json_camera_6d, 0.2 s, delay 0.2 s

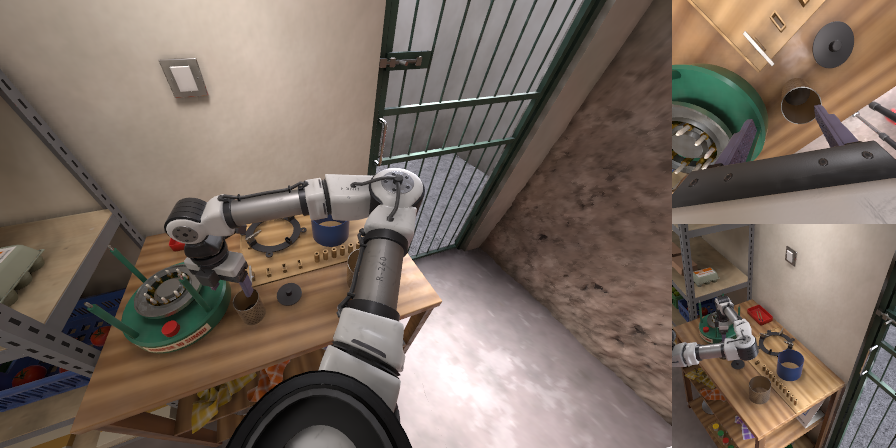R -258 157 552, 0 73 69, 98 14 -14, 82. Base. Camera 616, 0 -73 -68
{"arm": {"position": [-0.258, 0.157, 0.552], "rotation": [0.196, -0.672, 0.714, 0.981, 0.136, -0.141], "gripper": 0.082}, "base": [0.000, 0.000, 0.000]}

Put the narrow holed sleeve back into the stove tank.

{"arm": {"position": [-0.231, 0.169, 0.551], "rotation": [0.116, -0.681, 0.723, 0.993, 0.074, -0.090], "gripper": 0.082}, "base": [0.000, 0.000, 0.000]}
